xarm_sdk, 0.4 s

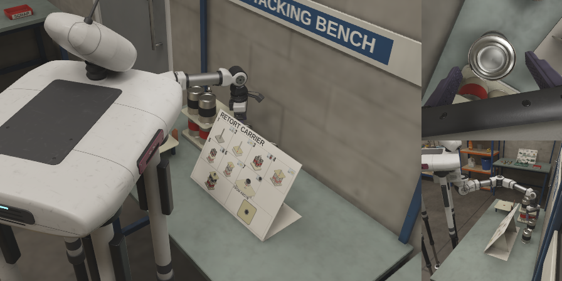R 828 -229 929, 2 -14 -99, -99 -17 0, 96. Base. Camera -739 -572 2040, 77 24 -60, 29 -96 0
arm.set_servo_cartesian([827.7, -228.6, 929.5, -180.0, -7.9, -80.3])
arm.set_gripper_position(743)
base.move(0.0, 0.0, 0.0)

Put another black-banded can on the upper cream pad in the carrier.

arm.set_servo_cartesian([829.0, -235.3, 885.1, -180.0, -7.9, -80.3])
base.move(0.1, 0.2, 0.0)
